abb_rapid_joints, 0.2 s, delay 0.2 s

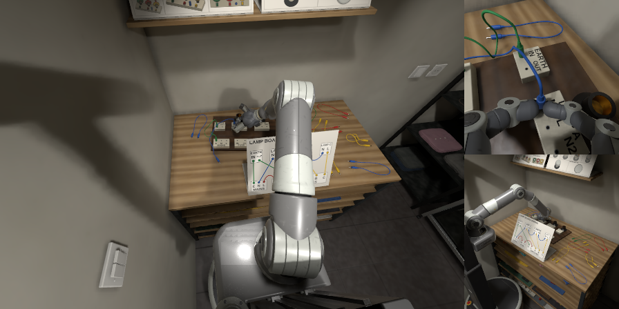R joints 16 66 1 75 53 57 -51, 791 -1 60, 38 63 -68, 85 -52 0, 4, tips 0 -16 158, 30 126 155, 0 12 160, -30 126 156. Torso joints 838. Base. Head -9 55. Camera 11 145 876, 57 -9 -82, -16 -99 0
MoveAbsJ [16.2,65.6,1.0,75.1,52.6,56.8,-51.4], vmax, fine, tool0;
g_MoveTo 4.4;
Set_thumb [0.0,-15.8,157.7];
Set_index [30.3,126.3,155.4];
Set_middle [0.0,11.9,160.1];
Set_ring [-30.3,126.2,155.5];
Set_torso [837.5];
Set_base [0.0,0.0,0.0];
Set_head [-9.3,55.1];

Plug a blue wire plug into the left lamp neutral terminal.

MoveAbsJ [16.3,66.0,1.1,74.9,52.7,56.7,-51.6], vmax, fine, tool0;
g_MoveTo 0.0;
Set_thumb [0.0,-11.8,155.4];
Set_index [30.3,126.4,155.2];
Set_middle [0.0,5.5,156.6];
Set_ring [-30.3,126.7,155.0];
Set_base [0.1,0.0,0.0];
